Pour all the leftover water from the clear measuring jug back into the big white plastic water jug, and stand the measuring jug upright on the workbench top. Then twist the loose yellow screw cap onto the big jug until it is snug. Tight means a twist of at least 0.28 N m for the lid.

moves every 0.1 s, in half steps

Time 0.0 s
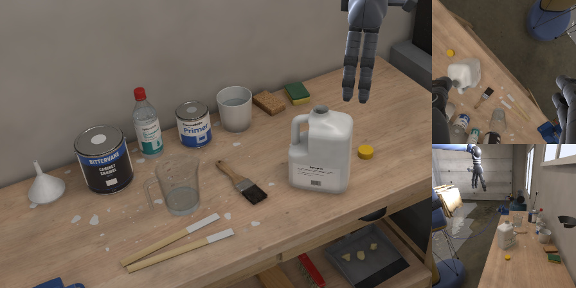C539 R558660492499600500466500406153t500408677i515590678m485590678e661582449

R501498496t500501500i500499500m500499500
R496508499503496501500t500509500i500491500m500491500
R486526503506488506500t500512500i500488500m500488500
R474552509510476511500t500508500i500495500m500495500
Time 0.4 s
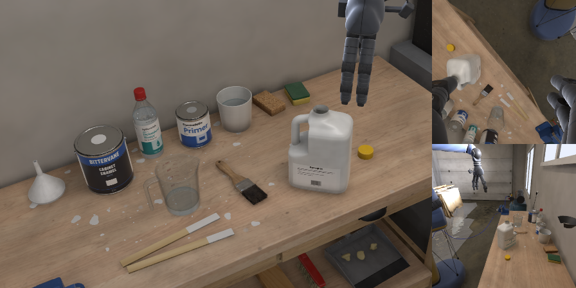C539 R555664493497600503472502404140t500418677i515580679m485580679e662584452

R462576513516464516500t500507502i500496501m500496501
R448590516521456518500t500499500i500498500m500498500
R438598515526448519500t500500499
R429598514531442517500t500500498i500498499m500498499
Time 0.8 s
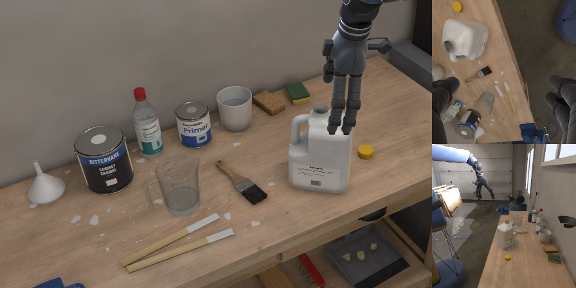C539 R542685498482597516507517402136t500419677i515578679m485578679e667598468

R424592512535438515500t500511502i500493501m500493501
R420582507537438510500t500501500i500500499m500500499
R419570505540438505500t500509502i500494501m500494501
R420558502540440501500t500496498i500503499m500503499
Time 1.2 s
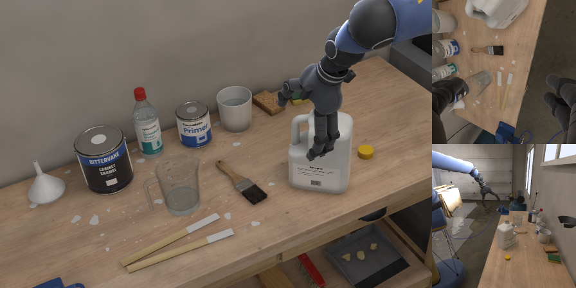C539 R524702501468590530548543423125t500426678i515574679m485574679e660605480

R422548502544440498500
R424542501546442492500i500504499m500504499
R425536498547444488500e417486518
R425536497546446486500t500499500e410482514
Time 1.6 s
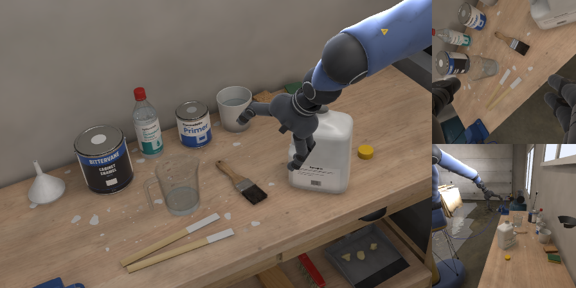C539 R507712502459581543576556468133t500422676i515577678m485577678e642602485

R425536498546448486500
R430540501548452485500
R436546503548456485500
R440550504548460485500
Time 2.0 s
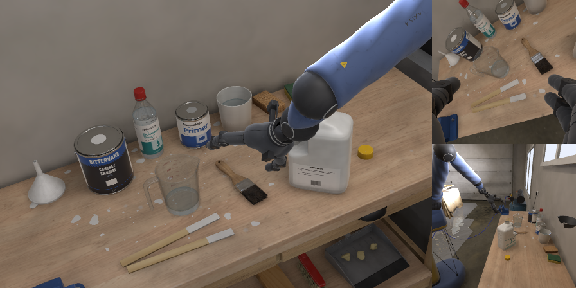C539 R491721504452569554586548515134t500421676i515577678m485577678e618598486

R446554504544466487500
R451558504542470487500
R451562506541472490500
R456566509539474491500
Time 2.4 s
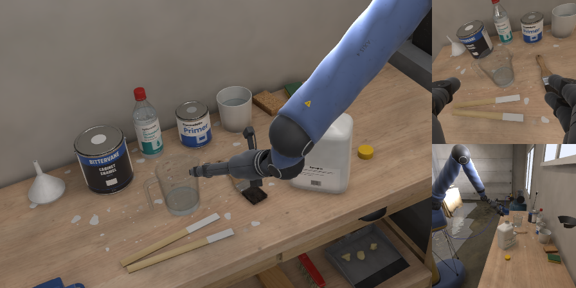C539 R479735506446556562584530546134t500421676i515577678m485577678e592601488

R462568511538478493500
R463568511536480494500
R466570512535482496500e394566518
R468572511535484496500e393572514
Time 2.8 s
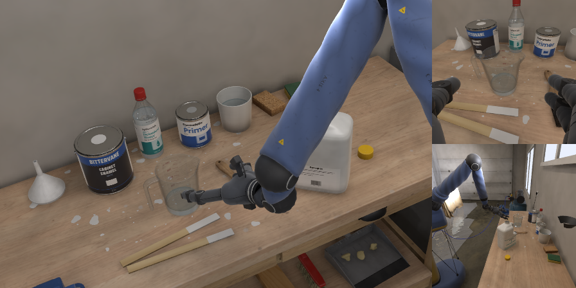C539 R471750509439542567577511563134t500421676i515577678m485577678e567611491

R474564509530488496500e420580526
R479552505523490498500e463582540
R491530503515494501500e489560536
R499510498e498528518
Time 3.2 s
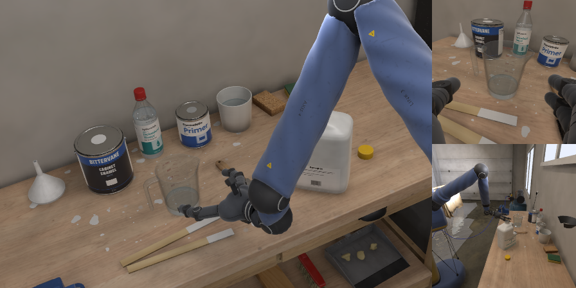C539 R467760512436533569573500568134t500421676i515577678m485577678e556627497

Re496504501
hold
R499498492
hold
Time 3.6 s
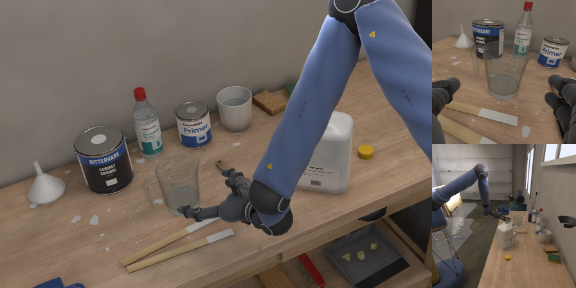C539 R466760511436533569573500568134t500421676i515577678m485577678e556628497

R497500499e502498499
R491506510500498500500e511504507
R480516522e519514517
R468528536e521526524
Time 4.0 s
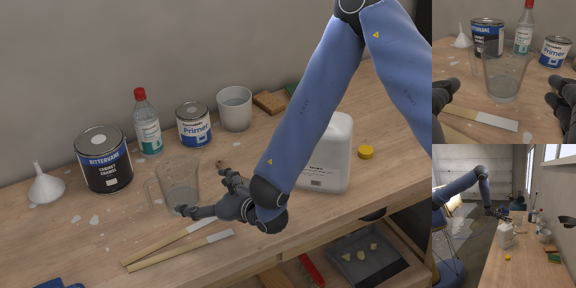C539 R463763516435532569573500568134t500421676i515577678m485577678e559630500

R455536547500496500500e521538529
R449536554e520548533
R450532551e513552531
R456526543e489534512
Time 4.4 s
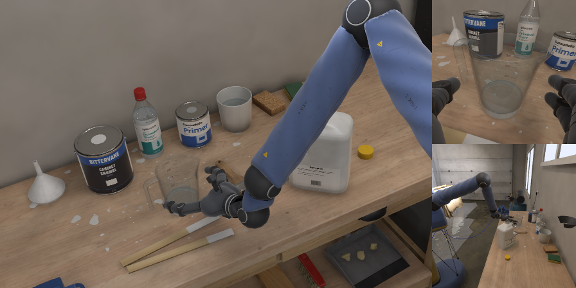C539 R452771528435532569573500569134t500421676i515577678m485577678e565643509

R461520535e468514494
R468512524e466504488
R478506516e474506492
R492504507e486504496
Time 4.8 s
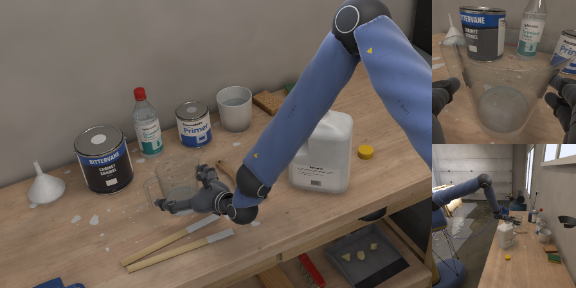C539 R446774534434532568572500569134t500421676i515577678m485577678e560645508

R501500502e493502498
Re496502499
hold
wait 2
R501494496
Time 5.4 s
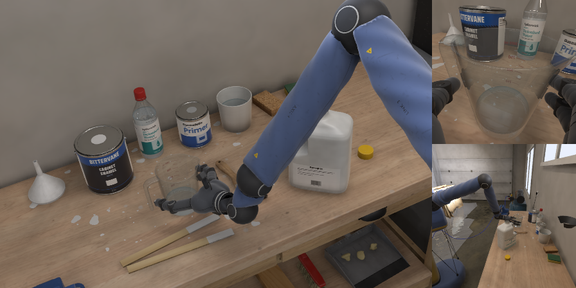C539 R446774534434533568572500570134t500421676i515577678m485577678e560645508

R502492495
hold
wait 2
Rt500506500i500495500m500495500
hold
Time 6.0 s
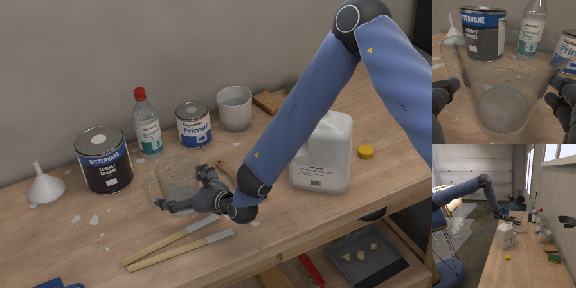C539 R446774534434533568572500570134t500421676i515577678m485577678e560645508

Ri500495500m500495500
Ri500495500m500495500
Rt500502500i500495500m500495500
Ri500495500m500495500
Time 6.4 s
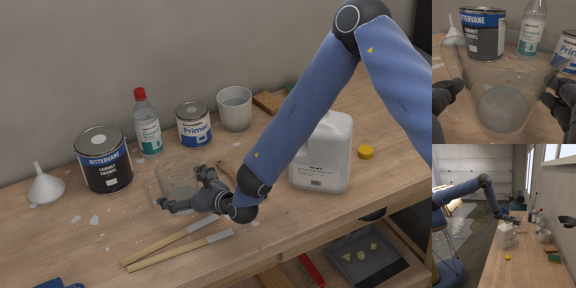C539 R446774534434533568572500570120t500428676i515570678m485569678e560645508

Rt500503500i500499500m500494500
Rt500503500m500494500
Rt500504500m500499500
Rt500504500
Rt500504500
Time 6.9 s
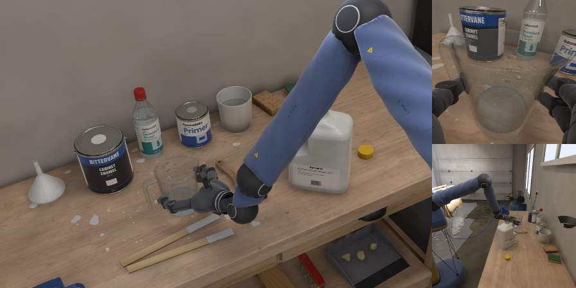C539 R446774534434533568572500570113t500432676i515569678m485566678e560645508

hold
R501486497t500504501i500494501m500494501
R501470497t500517501i500485501m500484501
R506446498t500529499i500476501m500475500
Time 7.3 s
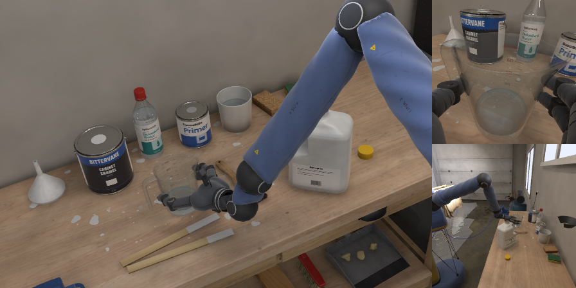C539 R446770534434533568572500570109t500434677i515566678m485565678e562643508

R516420499t500533498i500475500m500473499
R533410497498498501500t500534498i500475500m500473499e575456503
R551414499t500534497m500473499e591458506
R559422501499500503500
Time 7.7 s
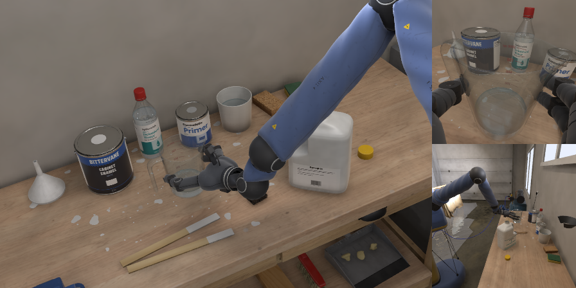C539 R455753534433533567571501570108t500434677i515565678m485564678e578633509

R558428501498498505500
R551432501496498506500e587464493
R551432499496498506500e557434468
R551428499496498506500e546420455
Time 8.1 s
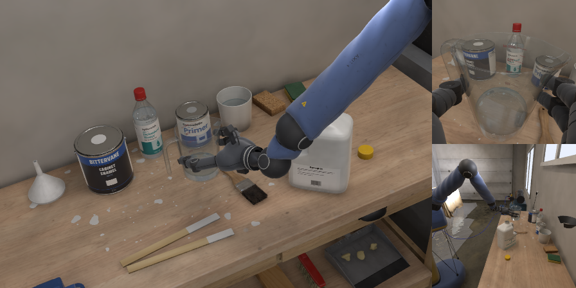C539 R466739535430533564569507572108t500434677i515565678m485564678e596622505

R552426497496498506500e569444467
R552432499496496508500e586466479
R553434501494496508500e568452464
R552432499493496511500e566450458
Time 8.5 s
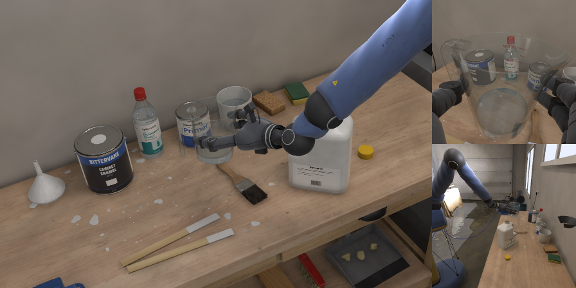C539 R478724535427531560566514574108t500434677i515565678m485564678e612609497

R551432495491494511500e586470468
R555440494491494511500
R556444495491494511500
R556448495489492512500
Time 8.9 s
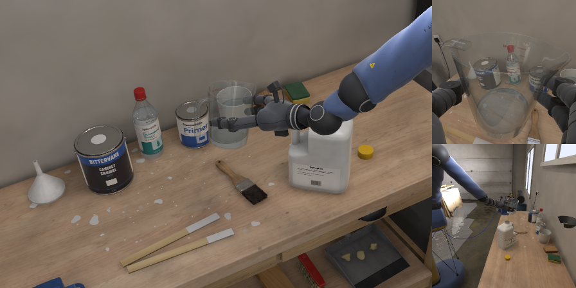C539 R490712534421529554561525575108t500435677i515565678m485564678e633604489

R559452492488492515500e598512479
R564458488489492517500e597518479
R566464488489492517500e597522479
R570470488487490517500e594526478
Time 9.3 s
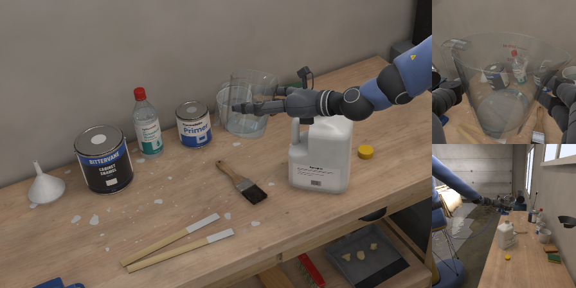C539 R504704532415524546552539576108t500435677i515565678m485564678e655605483

R580482485484488520500e596532477
R587490482484488520500
R597502481482488521500
R607516478481486524500e586550481
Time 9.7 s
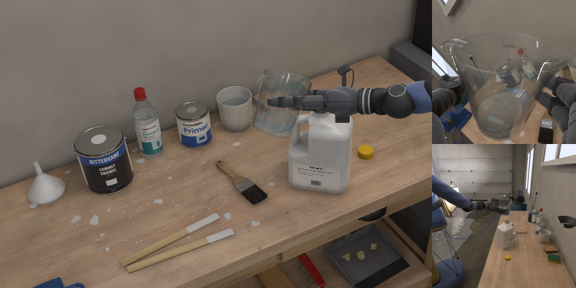C539 R521703529409517537540554574108t500435677i515565678m485564678e676611476

R604524477483488523500e570548488
R590528479488490519500
R567524485490492514500
R547520490493494509500
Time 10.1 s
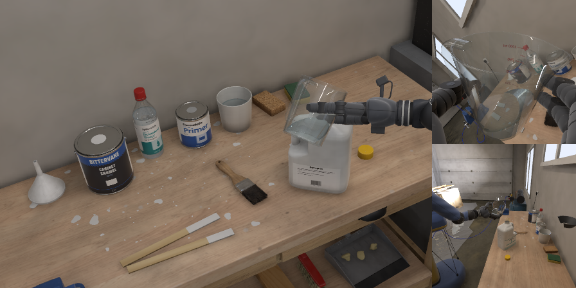C539 R542709524404506527524567570107t500435677i515565678m485564678e689619472

R525510493
R507502495
hold
R499498498498500501500
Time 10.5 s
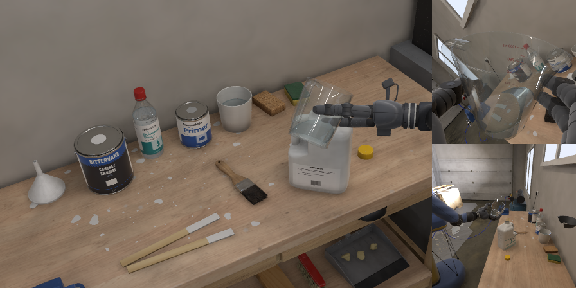C539 R544710524404506527523568570107t500435677i515565678m485564678e690620472

R499498498
hold
R494496502499500503500
R487496506496500506500
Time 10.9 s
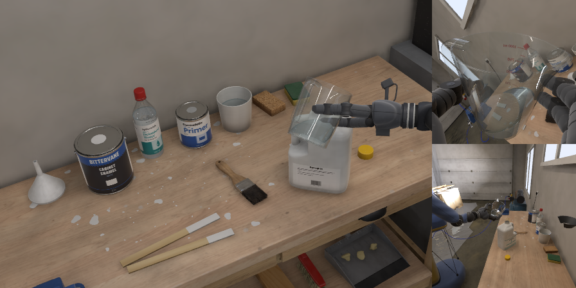C539 R543710524404505526522569569107t500435677i515565678m485564678e690621473

R479496514491500511500
R471496519486498515500
R467502522484498516500
R467508520486500515500
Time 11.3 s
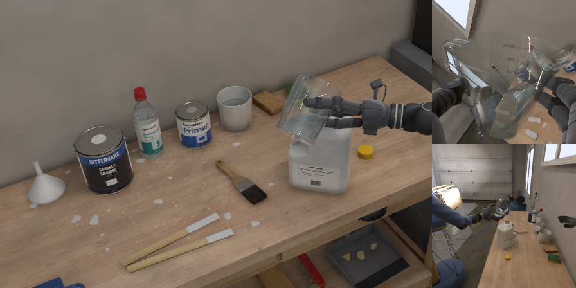C539 R537711529403497525514578561107t500435677i515565678m485564678e689631480

R472512516488500515500
R477512512488500513500
R484510508491500510500
R489508504494500508500
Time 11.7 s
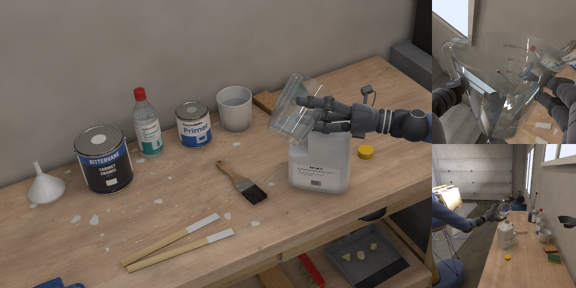C539 R532714532404491525507583555107t500435677i515565678m485564678e687641489

R497504503493500509500
R501500504489500510500
R505494502489502510500
R505494502490502508500
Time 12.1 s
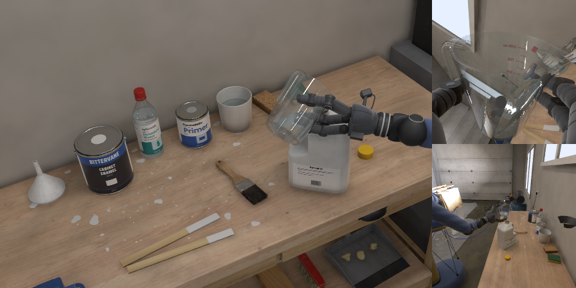C539 R532714534404487526501588548107t500435677i515565678m485564678e687646492

R504494501492500507500
R504492499494500506500
R502492499494500506500
R502492499494500506500
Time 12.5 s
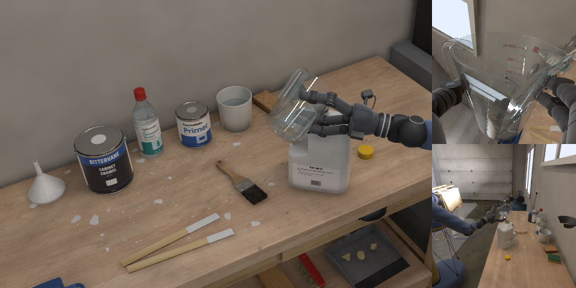C539 R532714534405484527497590543107t500435677i515565678m485564678e687648492

R503492501496500506500
R504492499495500504500
R504492499495500504500
R502492499496500506500
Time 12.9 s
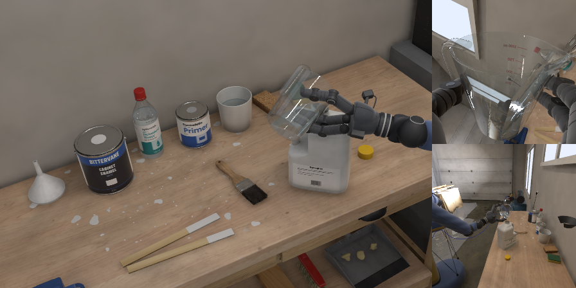C539 R533713535405482527494591540107t500435677i515565678m485564678e687649493

R502492499496500506500
R502494499495500504500
R502492499495500504500
R502492499496500506500
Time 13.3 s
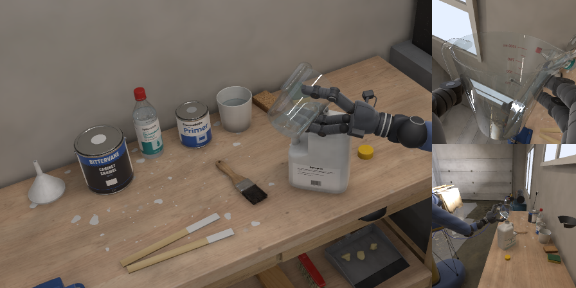C539 R533712536406480528491593537107t500435677i515565678m485564678e687650493

R504492499496500506500
R504492499495500504500
R502492499495500504500
R502492499496502506500
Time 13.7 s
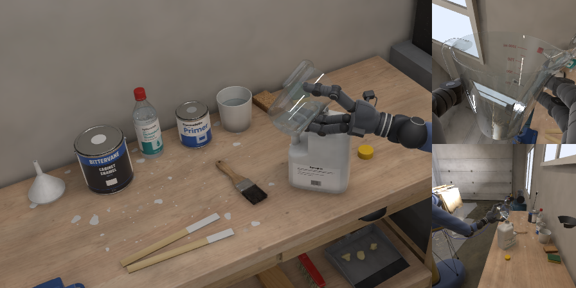C539 R534711536407478529488594533107t500435677i515565678m485564678e687651493

R502492499494502506500
R502492499493500505500
R504492499495500504500
R504492499495500504500
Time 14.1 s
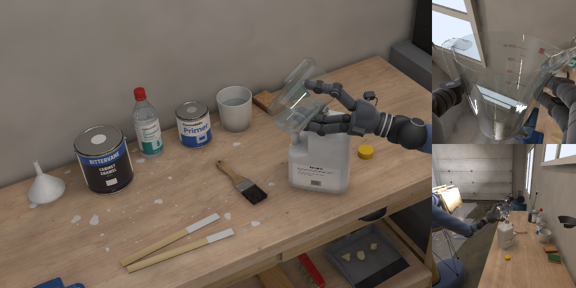C539 R534710537408476530485595529107t500435677i515565678m485564678e688652494

R502492499496500506500
R502492499496500506500
R503492501495500504500
R504492499495500504500
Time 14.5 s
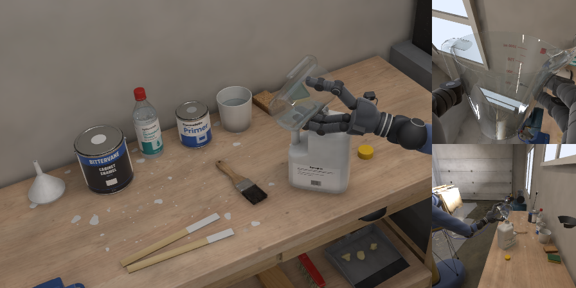C539 R535709537408475531482595525107t500435677i515565678m485564678e688653494

R504490499496500506500
R503490501494500506500
R503490503492500507500
R504490501492500507500
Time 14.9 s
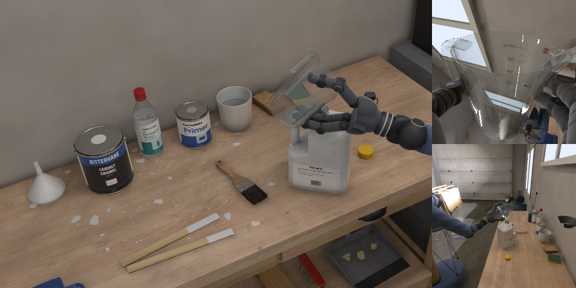C539 R535708538409472532478595520107t500435677i515565678m485564678e688654494

R504490501490500508500
R505490502491500510500
R506490504491500510500
R506490504489502510500
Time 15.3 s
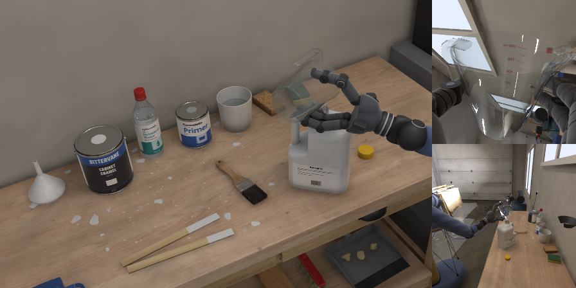C539 R536707539411469534472595513107t500435677i515565678m485564678e688656495

R508488504489502510500
R508488504489500510500
R505490502492500507500
hold
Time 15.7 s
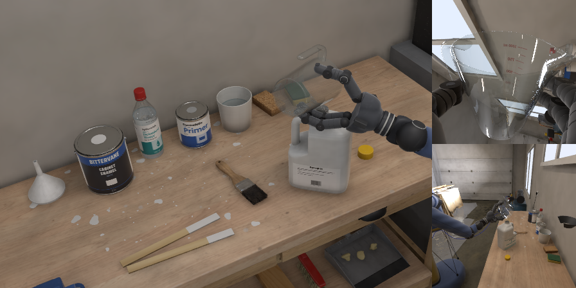C539 R538705541413466537466594505107t500435677i515565678m485564678e688658495

hold
hold
hold
hold
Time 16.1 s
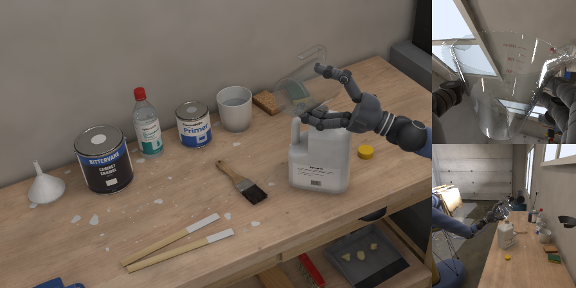C539 R538705541414466537466594505107t500435677i515565678m485564678e688658495

hold
R497498491507500495500
R490500484516500486500
R486500477528500478500
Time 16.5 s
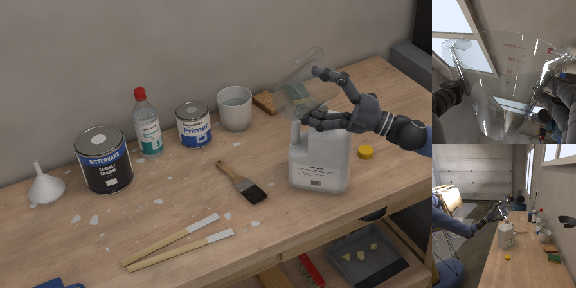C539 R536706539411469535472595514107t500435677i515565678m485564678e688656495

R483498470538500470500
R482492466546500463500
R476484468547500458500
R454470476543502460500
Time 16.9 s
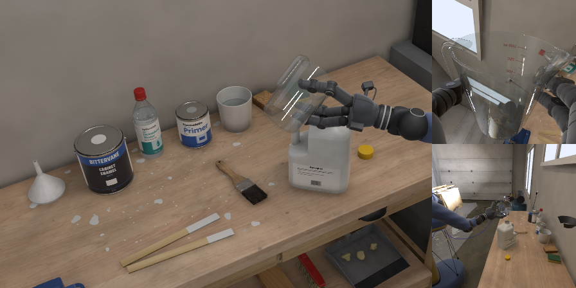C539 R532705533406482528496591542107t500435677i515565678m485564678e689644489

R428460489537504462500
R403460502532506464500
R387468510528510465500
R380492514528514465500e429484539
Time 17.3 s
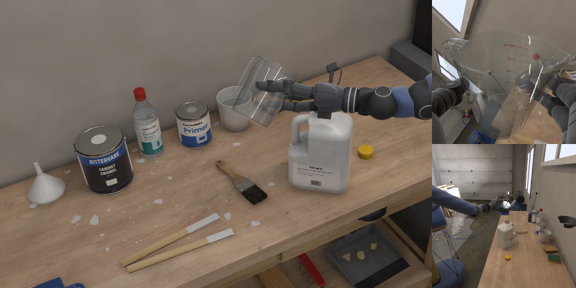C539 R508699534405503532524572565107t500435677i515565678m485564678e681634489

R384518513528516465500e417502554
R398542506525514468500e415524561
R412556503524512471500e419546566
R424564501522512473500
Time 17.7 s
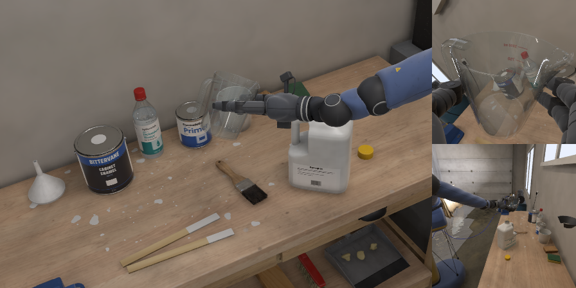C539 R489708536411516542544553573107t500435677i515565678m485564678e663639502

R434568498519510476500
R443566494514508480500
R461546497510506486500
R475530496507504491500
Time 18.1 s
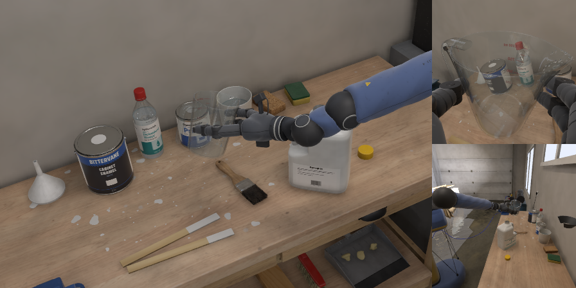C539 R476723537417524551556535575107t500435677i515565678m485564678e651658515

R481522494504504494500e477554521
R481524494504502494500e481560519
R479524495504502494500e486574520
R477524495504502494500
